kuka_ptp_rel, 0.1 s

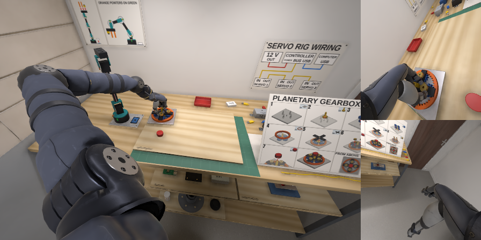R joints 38 123 -29 123 108 -51 18, 388 -434 268, 0 0 -100, 100 0 0, 96, tips 15 -12 123, 21 106 124, 4 106 125, -13 107 122, -28 104 102. L joints 37 104 -62 87 119 -32 -25, 414 637 65, 0 0 -100, -100 -4 0, 8, tips 15 -30 124, 15 -61 125, 7 -45 63, -11 -42 56, -22 -42 51. Torso joints 584. Base. Head 52 40. Camera 103 67 546, 47 60 -64, 79 -62 0

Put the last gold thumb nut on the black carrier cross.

L: PTP_REL {A1 2.23, A2 -0.92, A3 -1.50, A4 -1.74, A5 3.47, A6 -2.16, A7 -6.84}
L: GRIP(0.0)
